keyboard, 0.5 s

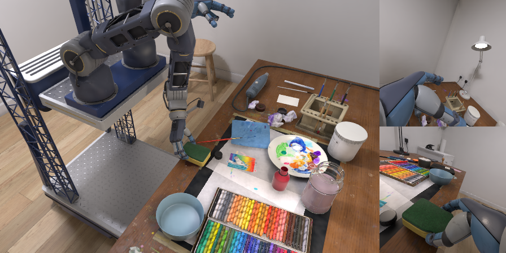R -7 713 673, 47 85 -25, -49 1 -87, 52, tips 13 8 104, 20 72 105, 5 72 105, -9 35 51. L 100 315 853, 77 34 -53, -58 4 -81, 81, tips 13 11 103, 20 -89 104, 5 -89 105, -9 -34 55. Camera 734, 0 67 75, 100 1 0

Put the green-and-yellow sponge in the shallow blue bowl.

R> a11 s19 x15
